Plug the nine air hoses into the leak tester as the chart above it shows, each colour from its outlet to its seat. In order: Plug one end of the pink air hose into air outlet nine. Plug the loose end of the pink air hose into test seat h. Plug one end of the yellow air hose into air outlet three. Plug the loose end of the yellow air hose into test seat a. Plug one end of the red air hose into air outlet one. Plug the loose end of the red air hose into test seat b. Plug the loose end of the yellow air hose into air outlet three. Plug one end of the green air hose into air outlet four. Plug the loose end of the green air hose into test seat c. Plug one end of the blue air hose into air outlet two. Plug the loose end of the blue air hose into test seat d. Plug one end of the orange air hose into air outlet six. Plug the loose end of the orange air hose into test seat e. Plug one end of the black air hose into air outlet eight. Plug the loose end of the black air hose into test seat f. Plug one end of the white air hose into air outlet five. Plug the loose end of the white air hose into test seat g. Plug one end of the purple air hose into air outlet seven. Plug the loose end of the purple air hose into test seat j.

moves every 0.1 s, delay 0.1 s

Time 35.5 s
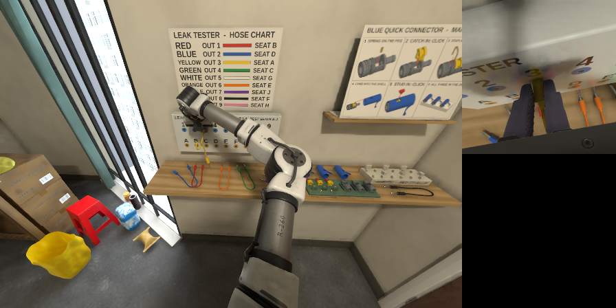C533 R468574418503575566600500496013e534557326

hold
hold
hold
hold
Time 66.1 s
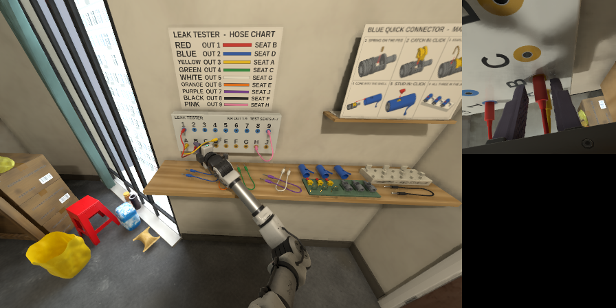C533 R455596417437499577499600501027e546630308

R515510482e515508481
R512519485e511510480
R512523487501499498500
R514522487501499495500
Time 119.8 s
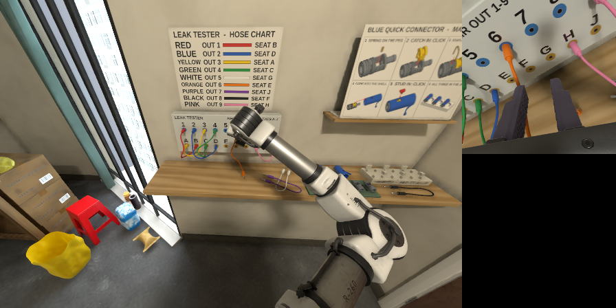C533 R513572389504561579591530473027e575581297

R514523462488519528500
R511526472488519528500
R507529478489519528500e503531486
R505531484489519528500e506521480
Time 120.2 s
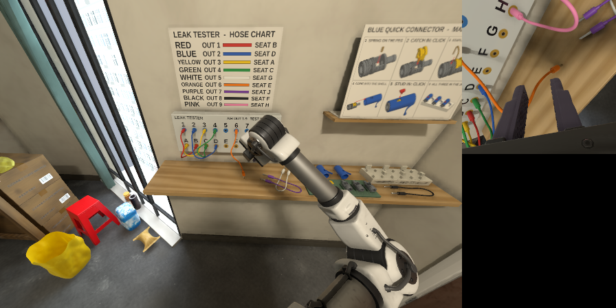C533 R519580373497572569566554447027e579594289

R503531489489518528500e504523481
R502531492489518528500
R500532495489519528533
R500532499489519528500
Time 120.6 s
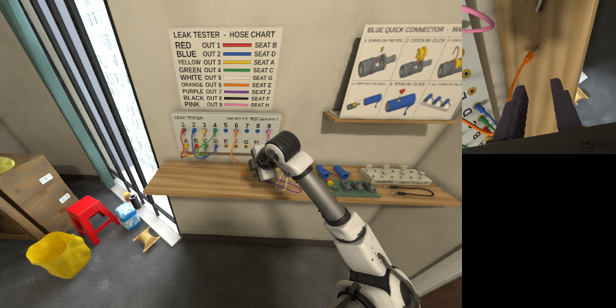C533 R521595367481579559516561423027e580606281

R500532504489518527500
R500532513490518527500
R500531521490518526500
R499524522493513519500
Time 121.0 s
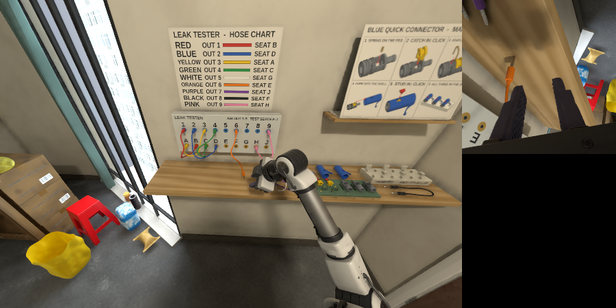C533 R521607368466577553475547416031e575624277

R499515518496508511500
R499506510498504505500
R500501503
hold
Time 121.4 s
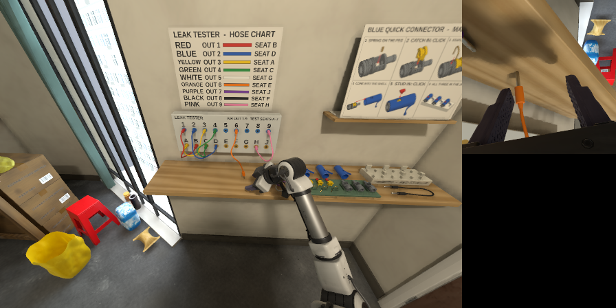C533 R521616376456573553450529418060e570630279

hold
R497501510503510502474
R494503520505520505500
R492504522505524507500
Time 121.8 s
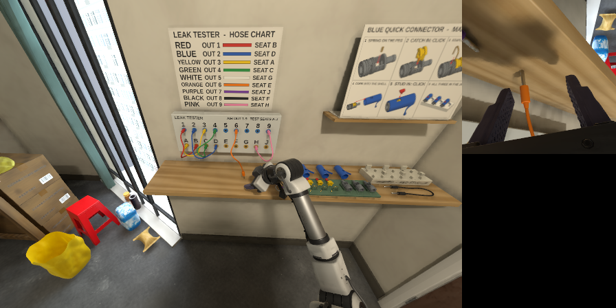C533 R520617379460570559441530425060e569631279

R493503521505523507500
R492502520505517504500
R491502519503510502500e484510513
R491502517501505501500e482509516
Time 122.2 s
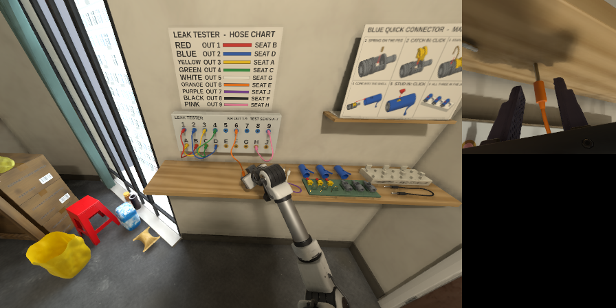C533 R517618387473563572421528446034e563637281

R492502515500502500466e488504514
R495501509
R499499503501500500500
hold
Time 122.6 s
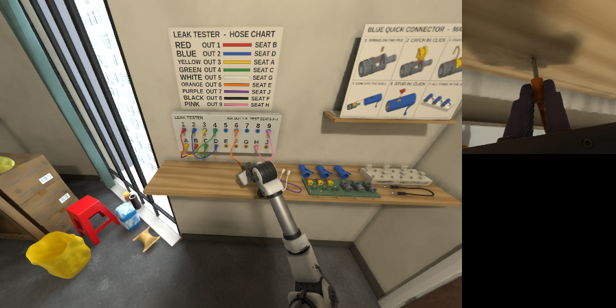C533 R514619393476563574418528450013e558639287

R497499500502499499500
R481491503511495496500
R465482505521490492500
R464480507527488489500
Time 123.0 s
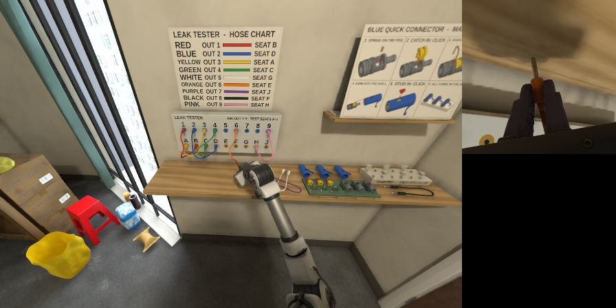C533 R508616394474555580422537449012e557641286

R471482508529487489500e490517487
R477483509529487489500e494514485
R481483509529487489500e497510486
R485482509529487488500e503503488
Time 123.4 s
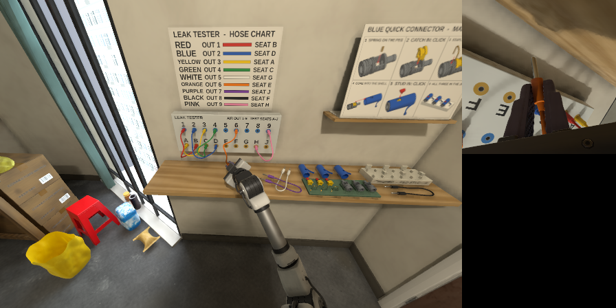C533 R496608398464523590441569459012e553647282

R489482508529486488500e515491492
R493481507528486489500e531473496
R497482507527487490500e546450502
R500486509521491492500e549432509
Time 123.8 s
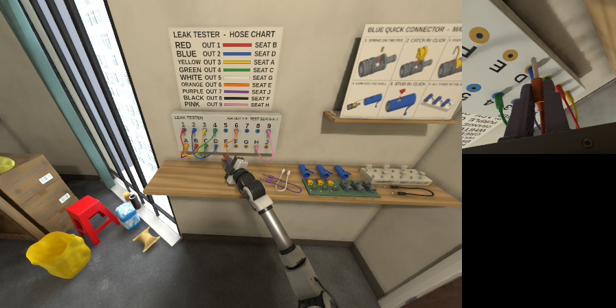C533 R491600401447492584461590484012e559643279

R503491513514494495500e542420517
R503493513511495496500e528424520
R502495508507497497500e513453513
Re503484505
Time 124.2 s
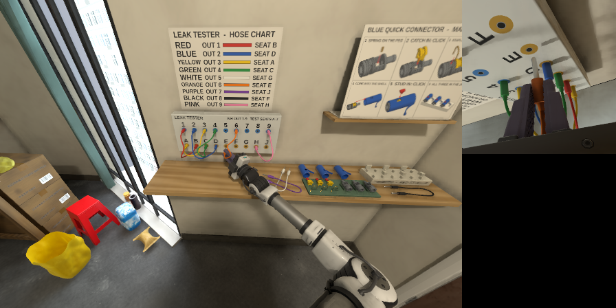C533 R492596406438479576469595501012e576612285

hold
hold
R500499501
R500499502
R500499505
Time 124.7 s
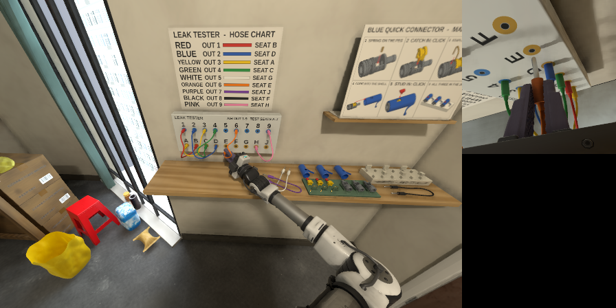C533 R492596407438479575469595501012e577608286

R501500508
R501500511
R501500512
R501500515
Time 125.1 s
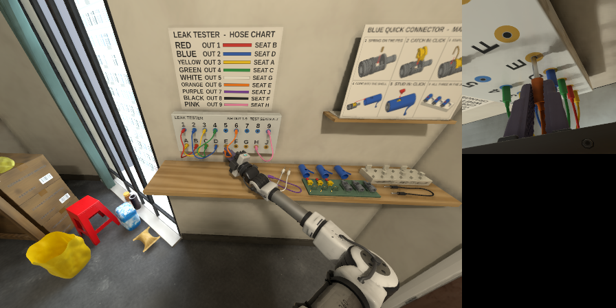C533 R492596410438479575469595501012e577605289

R501500517
R501500517
R500500516
R500500512
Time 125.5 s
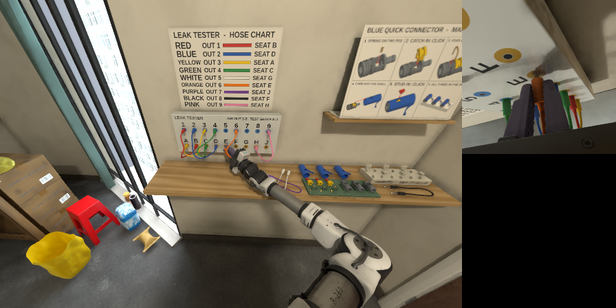C533 R492596416437479575469595501012e575600295

hold
hold
R500500503500500500514
R500500500500500500515
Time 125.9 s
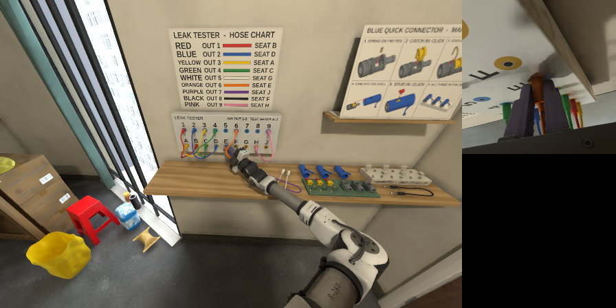C533 R492596417437479575469595501012e574599296

hold
hold
hold
R503501496500501500500
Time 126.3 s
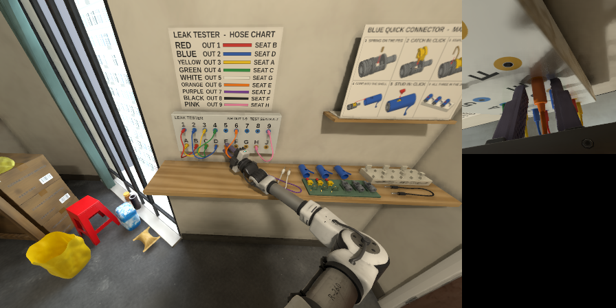C533 R492596417437479575469595501027e574598295

R514505479499502498500e512511476
R524509462498504495500
R523509454496507489500
R516507454494509484500e500561445
